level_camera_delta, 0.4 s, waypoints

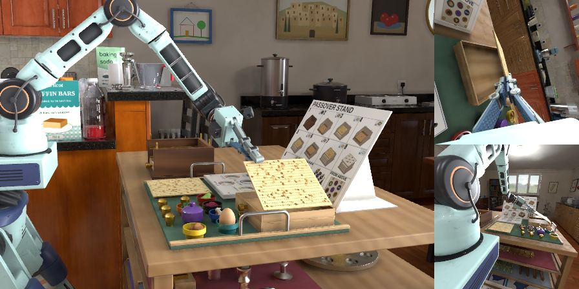R 100 231 1106, 47 45 -76, 12 -88 -45, 3. Base. Camera 376, 0 17 98, 100 -1 0

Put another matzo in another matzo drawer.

R497524511502499501497 B500500500
